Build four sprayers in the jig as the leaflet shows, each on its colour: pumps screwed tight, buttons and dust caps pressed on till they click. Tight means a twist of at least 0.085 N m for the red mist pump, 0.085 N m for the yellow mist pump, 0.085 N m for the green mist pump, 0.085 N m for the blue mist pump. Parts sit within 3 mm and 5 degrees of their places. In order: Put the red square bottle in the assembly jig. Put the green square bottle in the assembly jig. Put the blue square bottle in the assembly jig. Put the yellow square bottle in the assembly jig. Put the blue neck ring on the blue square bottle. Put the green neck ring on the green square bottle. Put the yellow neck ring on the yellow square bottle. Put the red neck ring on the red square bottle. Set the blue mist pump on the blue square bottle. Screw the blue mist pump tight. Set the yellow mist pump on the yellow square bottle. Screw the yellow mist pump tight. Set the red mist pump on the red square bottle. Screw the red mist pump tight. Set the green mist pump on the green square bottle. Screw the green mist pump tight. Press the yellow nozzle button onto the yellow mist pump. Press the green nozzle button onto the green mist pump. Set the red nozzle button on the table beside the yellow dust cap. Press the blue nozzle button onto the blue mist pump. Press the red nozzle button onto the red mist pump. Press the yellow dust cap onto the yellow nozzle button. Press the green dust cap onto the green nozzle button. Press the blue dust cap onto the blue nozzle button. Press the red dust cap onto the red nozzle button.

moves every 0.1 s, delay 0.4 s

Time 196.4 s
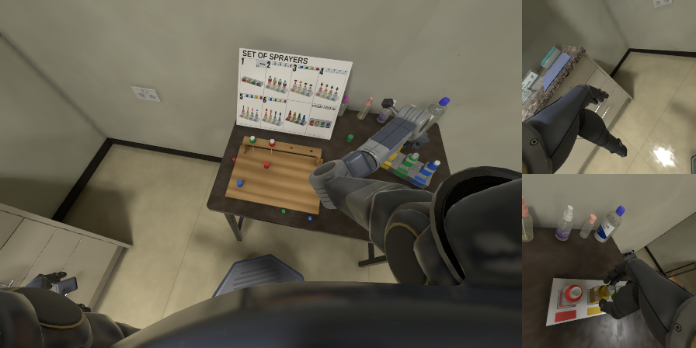C562 R627661364501600502583498556032t515524624i524571626m506570625r490540564l479539558e544616301 L387645244500600500580500440096t515512623i521394624m504394625r487393622l472396602e476624219

R500499499499450501500
R499499499499461501500t500507501i500490500m500491500
R499499498500482501500t500510501i500488500m500489500
Rt500510501i500493500m500494500
Rt500505500i500496500m500495500
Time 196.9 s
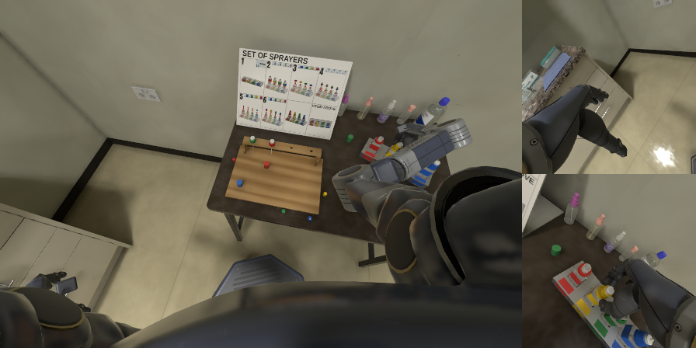C562 R627661364500600500507500600032t515524624i524571626m506570625r490540566l479539560e561614301 L387645245500600500580500440096t515512623i521394624m504394625r487393622l472396602e475624219

R499499499500501501500t501507497i499494498m500496498r500500499l500500499
Rt502514494i498490496m499491496r500500497l500500497
R499500499500512500500t502517494i498490496l501500497e487503501
R499500499500532500500t502519494r500500497
R498499499500545500500t503521493i499490497m500492496r500500497l501501498
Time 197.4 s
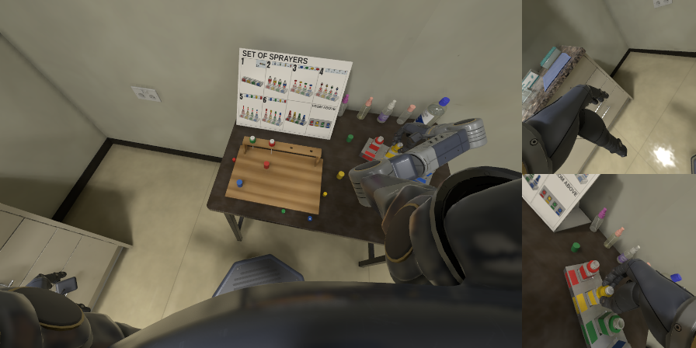C562 R627661364499600500492500600017t514530625i524562626m507562626r490540566l479539560e566612302 L387645245500600500580500440096t515512623i521394624m504394625r487393622l472396602e476624219

R498499498500549500500l501501498
R499499499500548499500t504521493m500491497r500500497l500500498
R499499499499546499500m500491497r500500497l500500498e473495507
R499499499499545500500
R499499500500545500500i497489496m499490496r500501497l500501498
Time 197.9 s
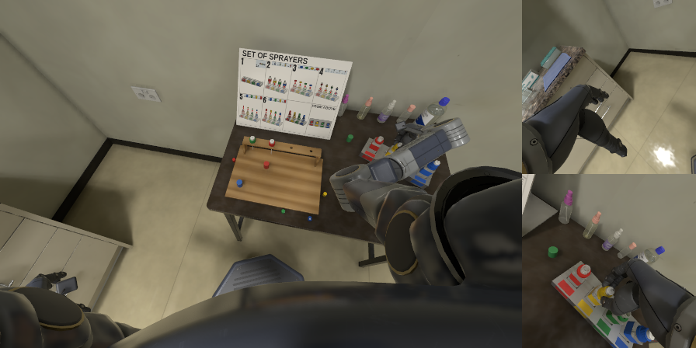C562 R627661364499600501550500587015t514531624i524560625m506561625r490540562l479540555e551616300 L387645245500600500580500440096t515512623i521394624m504394625r487393622l472396602e476624219

R498500500499545500500
R498500500499546500500
R499500500499546500500r500501499l500501498
R499500500499544500500
R499500500499542500500t504520493i498490496m500491496
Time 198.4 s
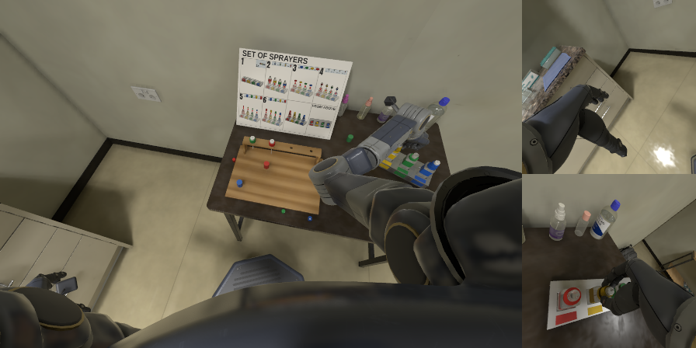C562 R627661364499600501598500518015t514531624i524560625m506561625r490541558l479541553e542611306 L387645245500600500580500440096t515512623i521394624m504394625r487393622l472396602e476624219

R499499499499530500500t502510497i499495498m500496498l500500501
R500499499499513500500t499500500i500501500m500500501r500499500
Rt500498500i500501500m500502500
Rt500497500i500503500m500503500
R499500498501488501500t500497500i500504500m500504500
